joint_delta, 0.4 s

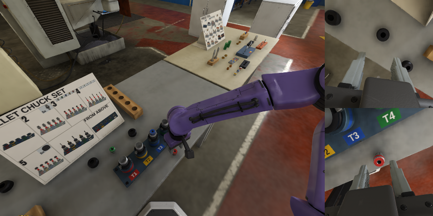R joints 129 19 49 122 -50 -61 66, 373 -57 933, 0 0 -100, 52 -86 0, 41. L joints 128 130 88 98 -38 -150 13, 200 667 1024, 18 -10 -98, -31 -95 4, 50. Torso joints 761. Base. Head 0 49. Camera 128 0 1475, 66 0 -75, 0 -100 0

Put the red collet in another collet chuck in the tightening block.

R465476473489446548506497 B500500500
